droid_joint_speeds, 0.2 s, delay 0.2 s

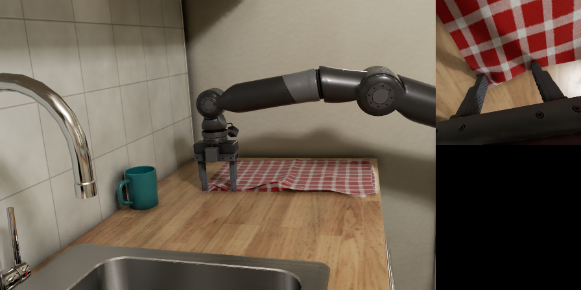R joints -10 63 -10 35 8 83 94, 836 98 15, 0 0 -100, -100 -1 0, 70. Camera 463 1170 369, 32 -93 -21, -95 -31 -7

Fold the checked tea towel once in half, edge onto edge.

[-0.02, -0.23, -0.02, 0.17, -0.01, 0.06, 0.04, 0.36]
